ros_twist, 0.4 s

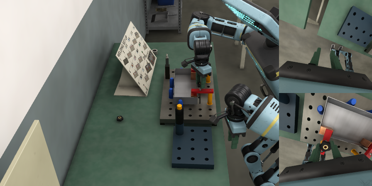R 408 -92 163, 0 0 -100, 35 -94 0, 32. L 391 399 237, 1 0 -100, 0 -100 0, 31. Base. Camera 726 1316 1165, -1 -81 -59, -100 6 -7

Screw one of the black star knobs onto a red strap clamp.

right_twist: {linear: {x: 0.001, y: -0.001, z: -0.025}, angular: {x: 0.00, y: 0.00, z: 0.00}}
right_gripper: {position: 0.021}
left_twist: {linear: {x: 0.000, y: 0.000, z: 0.000}, angular: {x: 0.00, y: 0.00, z: 0.00}}
left_gripper: {position: 0.031}
cmd_vel: {linear: {x: 0.000, y: 0.000}, angular: {z: 0.000}}
